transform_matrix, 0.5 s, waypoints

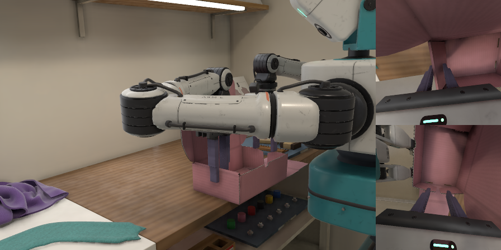R 371 -129 89, 1 0 -100, 100 -2 1, 53. L 371 110 60, 0 0 -100, -2 -100 0, 30. Base. Camera -167 806 380, 67 -72 -20, -74 -67 -4
right matrix: 0.024 1.000 0.009 0.371 1.000 -0.024 0.002 -0.129 0.003 0.009 -1.000 0.089; gripper: 0.053
left matrix: 1.000 -0.022 0.004 0.371 -0.022 -1.000 0.004 0.110 0.004 -0.004 -1.000 0.060; gripper: 0.030
base: 0.000 0.000 0.000

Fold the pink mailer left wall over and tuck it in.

right matrix: 0.024 1.000 0.005 0.371 1.000 -0.024 0.001 -0.129 0.001 0.005 -1.000 0.084
left matrix: 1.000 -0.022 -0.004 0.371 -0.022 -1.000 -0.002 0.116 -0.004 0.002 -1.000 0.046; gripper: 0.021
